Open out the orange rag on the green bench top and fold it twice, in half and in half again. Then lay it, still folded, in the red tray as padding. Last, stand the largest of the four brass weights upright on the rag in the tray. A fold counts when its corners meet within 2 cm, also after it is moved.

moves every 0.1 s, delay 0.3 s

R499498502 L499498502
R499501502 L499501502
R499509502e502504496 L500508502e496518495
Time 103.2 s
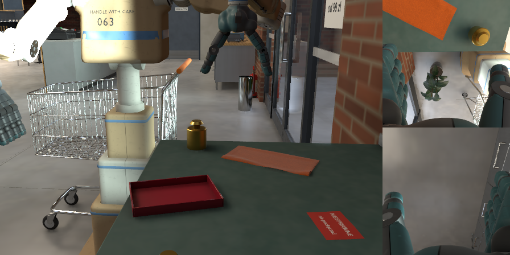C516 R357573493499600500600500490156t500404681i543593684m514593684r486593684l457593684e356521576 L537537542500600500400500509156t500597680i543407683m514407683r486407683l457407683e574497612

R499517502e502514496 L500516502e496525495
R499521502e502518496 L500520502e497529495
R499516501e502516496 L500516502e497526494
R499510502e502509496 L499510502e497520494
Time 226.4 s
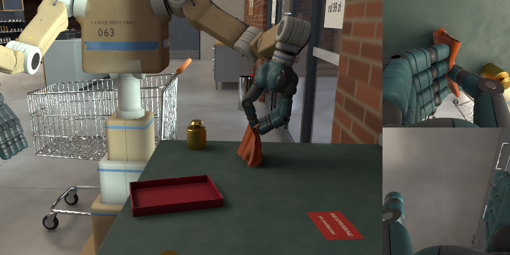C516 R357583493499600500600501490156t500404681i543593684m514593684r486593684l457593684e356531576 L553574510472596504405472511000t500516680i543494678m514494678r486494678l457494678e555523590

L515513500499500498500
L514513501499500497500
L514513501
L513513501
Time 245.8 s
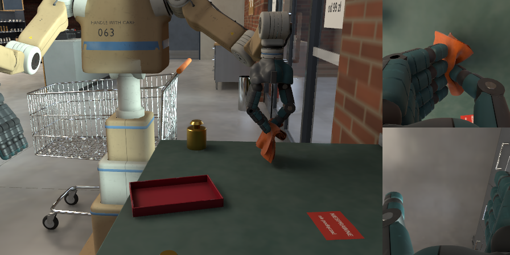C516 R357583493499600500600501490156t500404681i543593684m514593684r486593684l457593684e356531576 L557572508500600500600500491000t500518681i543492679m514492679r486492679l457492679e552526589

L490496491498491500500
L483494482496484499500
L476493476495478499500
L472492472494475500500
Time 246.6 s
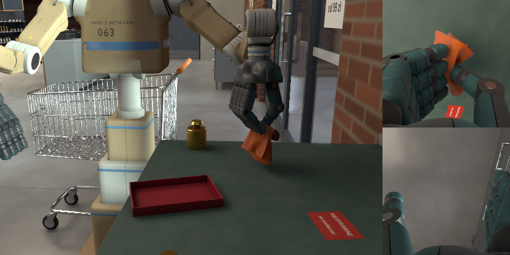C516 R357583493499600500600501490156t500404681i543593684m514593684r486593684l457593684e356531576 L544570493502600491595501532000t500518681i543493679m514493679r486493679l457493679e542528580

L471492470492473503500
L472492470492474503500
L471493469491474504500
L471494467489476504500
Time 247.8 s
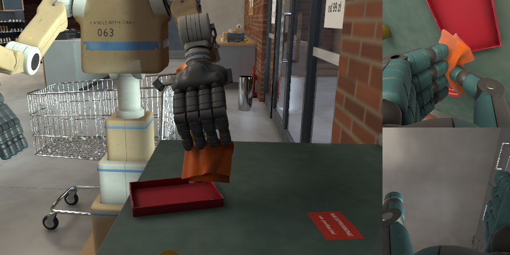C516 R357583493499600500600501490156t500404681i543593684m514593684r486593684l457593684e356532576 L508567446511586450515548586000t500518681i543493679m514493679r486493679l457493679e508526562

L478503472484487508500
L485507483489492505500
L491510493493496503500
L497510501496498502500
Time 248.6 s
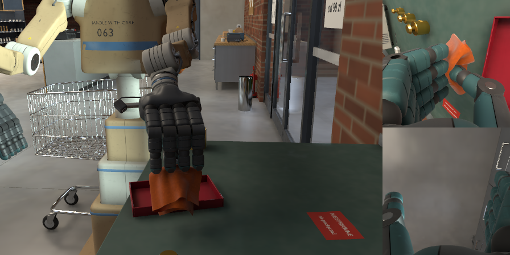C516 R357583493499600500600501490156t500404681i543593684m514593684r486593684l457593684e356532576 L494572427515570430485571568000t500518681i543493679m514493679r486493679l457494679e493521558

hold
hold
hold
hold
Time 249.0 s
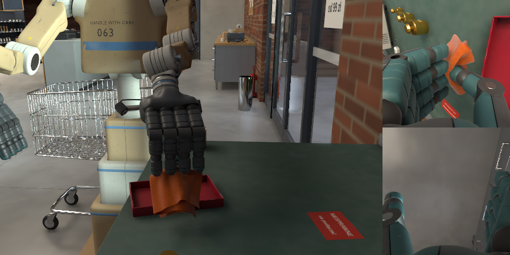C516 R357583493499600500600501490156t500404681i543593684m514593684r486593684l457593684e356532576 L495573427515570430485572568000t500518681i543493679m514493679r486493679l457494679e494522558

hold
hold
hold
hold
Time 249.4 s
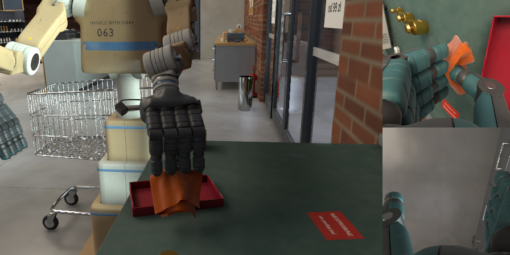C516 R357583493499600500600501490156t500404681i543593684m514593684r486593684l457593684e356532576 L495573427515570430485572568000t500518681i543493679m514493679r486493679l457494679e494522558

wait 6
L500498508501501502500
L500500513503502505500
L501503519506503510500
L500505522508504513500
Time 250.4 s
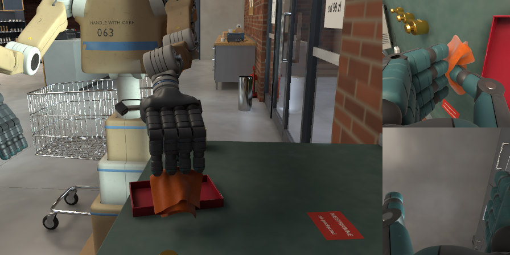C516 R357583493499600500600501490156t500404681i543593684m514593684r486593684l457593684e356532576 L495573428515570430485571568000t500518681i543493679m514493679r486493679l457494679e494522558

L499508524509504512500
L496509525510504510500
L493510524510503507500
L491511523510502504500
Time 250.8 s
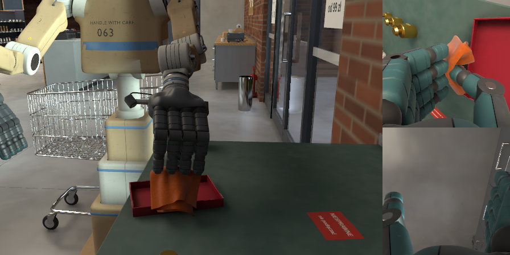C516 R357583493499600500600501490156t500404681i543593684m514593684r486593684l457593684e356532576 L495576436499579438478560577000t500518681i543494679m514493679r486493679l457494679e502527561

L490513522510501501500
L491512521510500499500
L491511520510499497500
L492511518509499495500
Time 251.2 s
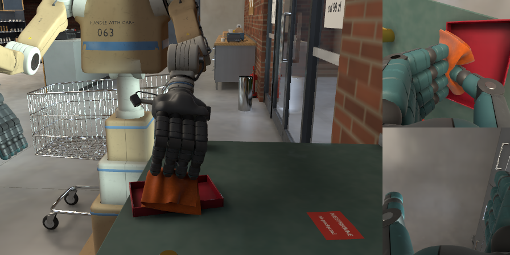C516 R357583493499600500600501490156t500404681i543593684m514593684r486593684l457593684e356532576 L492582445492587451477547585000t500518681i543494679m514494679r486494679l457494679e503528562

L492511517509499494500
L492510515509499493500
L494506511508499493500
L496504509506499495500
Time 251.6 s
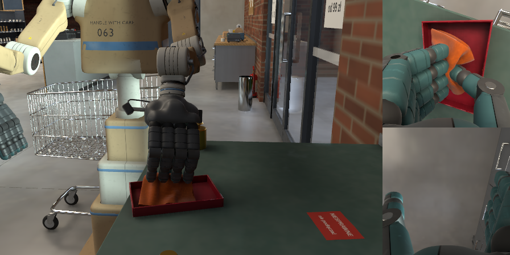C516 R357583493499600500600501490156t500404681i543593684m514593684r486593684l457593684e356532576 L489588452498592461478537590000t500518681i543494678m514494678r486494678l457494678e499528562

hold
hold
hold
L500497504
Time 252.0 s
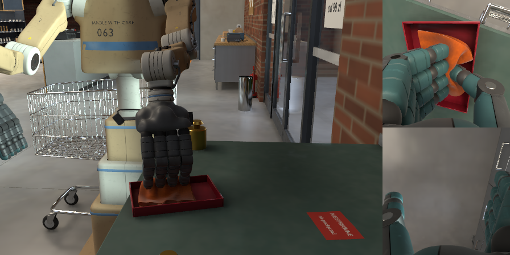C516 R357583493499600500600501490156t500404681i543593684m514593684r486593684l457593684e356532576 L487592455506596471479529593000t500518681i543494678m514494678r486494678l457494678e492522558

L500498502
L501498500
L502497499499500499500
hold
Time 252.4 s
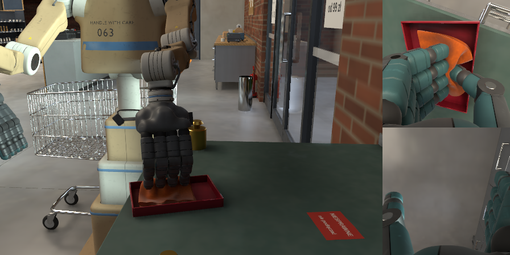C516 R357583493499600500600501490156t500404681i543593684m514593684r486593684l457593684e356532576 L487592454506596471479529593000t500518681i543494678m514494678r486494678l457494678e492521558

L501496505
hold
hold
hold
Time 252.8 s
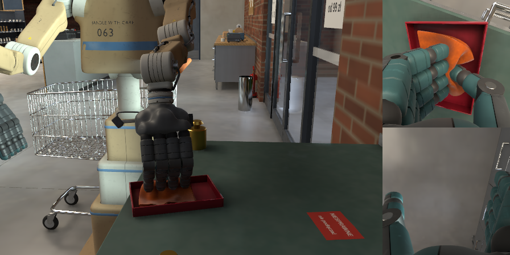C516 R357583493499600500600501490156t500404681i543593684m514593684r486593684l457593684e356532576 L487592452507595471480530593000t500518681i543494678m514494678r486494678l457494678e490514555

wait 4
Lt500509499i500486504m500486504r500486504l500486504
Lt500512500i500487504m500487504r500487504l500487504
Li500487503m500487503r500487503l500487503
Lt500510500i500488502m500488502r500488502l500488502
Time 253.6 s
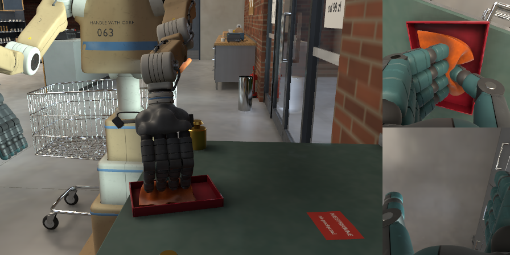C516 R357583493499600500600501490156t500404681i543593684m514593684r486593684l457593684e356532576 L487592452507595471480530593000t500518681i543494678m514494678r486494678l457494678e490514554

Li500488502m500488502r500488502l500488502
Li500488501m500488501r500488501l500488501
Li500488501m500488501r500488501l500488501
Li500490500m500490500r500490500l500490500
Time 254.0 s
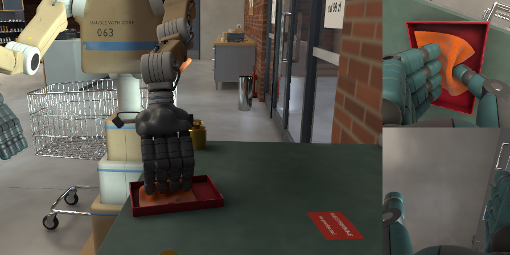C516 R357583493499600500600501490156t500404681i543593684m514593684r486593684l457593684e356532576 L487592452507595471480530593027t500529680i543476683m514476683r486476683l457476683e490514554

Li500493500m500493500r500493500l500493500
hold
hold
hold
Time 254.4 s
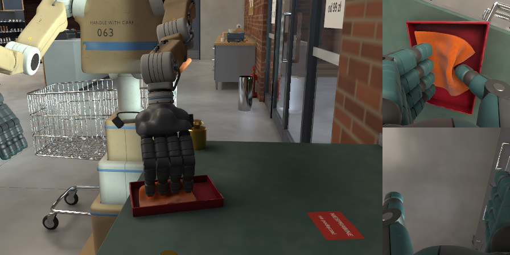C516 R357583493499600500600501490156t500404681i543593684m514593684r486593684l457593684e356532576 L487592452507595471480530593040t500530680i543465683m514465683r486465683l457465683e490514554

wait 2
L500492508499500500500
L500487509
L501481509498500500500
L501475507497500500500
L500473506
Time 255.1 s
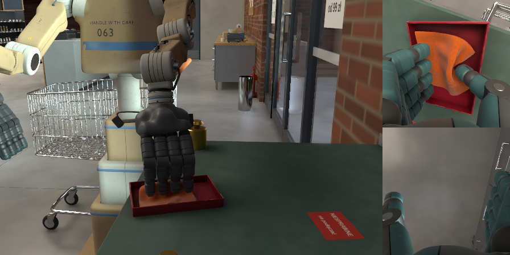C516 R357583493499600500600500490156t500404681i543593684m514593684r486593684l457593684e356532576 L487591452507595470480531593042t500531680i543462683m514462683r486462683l457462683e490515555

L500474505498500499500
L499479504
L500486503
L500492502
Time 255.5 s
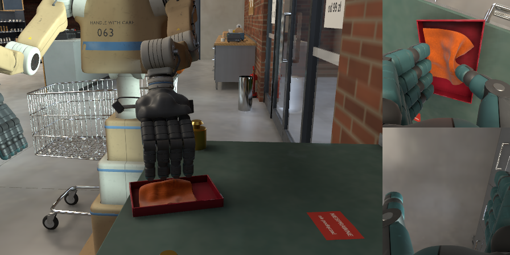C516 R357583493499600500600501490156t500404681i543593684m514593684r486593684l457593684e356532576 L487582453507594467480534592043t500531680i543462683m514462683r486462683l457462683e494524559

L500496503500500500500
hold
hold
hold
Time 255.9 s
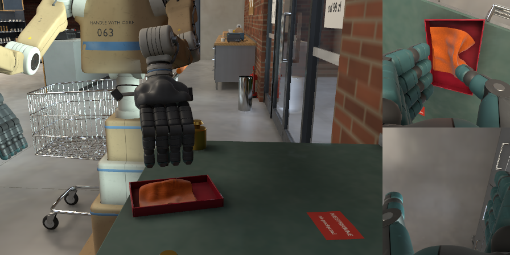C516 R357583493499600500600501490156t500404681i543593684m514593684r486593684l457593684e356532576 L487576453508594466480535591043t500531680i543462683m514462683r486462683l457462683e495524559

hold
L500499501
L500499500
hold
hold
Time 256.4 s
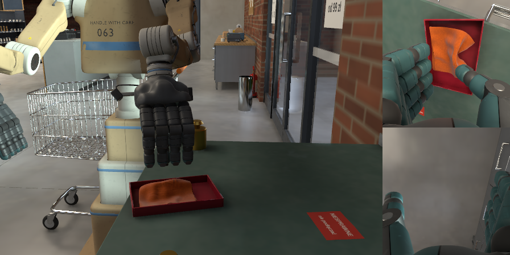C516 R357583493499600500600501490156t500404681i543593684m514593684r486593684l457593684e356532576 L487576454508594466480535591043t500531680i543462683m514462683r486462683l457462683e495524559

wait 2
Lt500503501i500498501m500498501r500498501l500498501
Lt500517506i500485504m500485504r500485504l500485504
Lt500536507i500469504m500469504r500469504l500469504
Lt500554502i500453500m500453500r500453500l500453500
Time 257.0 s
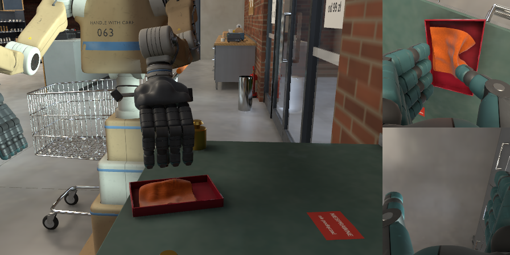C516 R357583493499600500600501490156t500404681i543593684m514593684r486593684l457593684e356532576 L487577453508594466480535591043t500531680i543462683m514462683r486462683l457462683e495524559

Lt500552497
hold
Li500486497m500486497r500486497l500486497
Lt500513495
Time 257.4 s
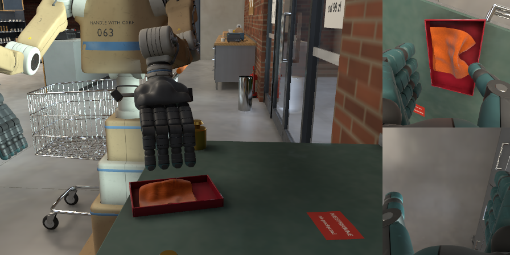C516 R357583493499600500600501490156t500404681i543593684m514593684r486593684l457593684e356532576 L487577453508594466480535591125t500572687i543421687m514421687r486421687l457421687e495524559

hold
L501497506499499501500t500499498i500505500m500505500r500505500l500505500
L502495513498497502500t500491499i500512500m500512500r500512500l500512500
L505492523498495504500t500489500
